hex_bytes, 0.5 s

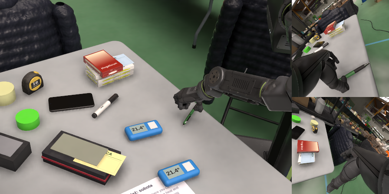R 39 516 1295, 0 100 0, -98 0 17, 81, tips 13 -10 103, 18 89 104, 3 89 105, -11 90 102, -24 88 86. L 186 788 948, 5 99 12, 91 0 -40, 27, tips 13 -13 91, 13 -67 92, 5 -37 63, -8 -34 55, -18 -33 50. Camera 817, 3 62 78, 100 -6 0

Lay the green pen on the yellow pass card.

8008008008008008000008008008008008008008008008008008008008008008007FE83C9297F57F7895C90804802801803859802800800800800800800800800800
